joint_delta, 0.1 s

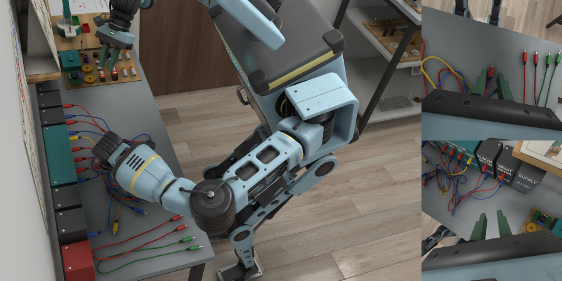R joints 113 74 -83 126 84 -63 11, 482 -274 184, 38 33 -86, 66 -75 1, 23. L joints 103 27 -87 86 98 -99 -120, 457 133 55, -44 1 -90, 0 100 1, 23. Torso joints 386. Base. Camera 668 898 1110, -32 -62 -72, -94 33 13

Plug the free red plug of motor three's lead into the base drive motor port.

L496519492563446537524500 B500500500
